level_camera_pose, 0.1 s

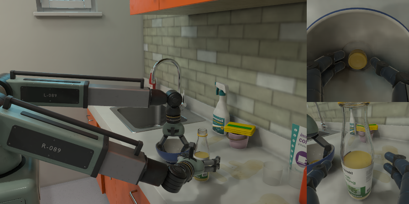R 164 457 880, 47 19 86, 88 0 -48, 101, tips 0 -60 145, 12 58 147, -12 58 146. L 75 511 1027, 0 100 0, 99 0 -17, 47, tips 0 32 145, 12 -32 146, -12 -33 146. Camera 540, -1 26 96, 100 2 0
R541614470547519586588500452101t500500500i500500500m500500500 L519628507500600500599500483047t500500500i500500500m500500500

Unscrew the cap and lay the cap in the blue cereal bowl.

R541614469547519586588500452101i500501500m500501500 L519627507500600500599500483050t500503500
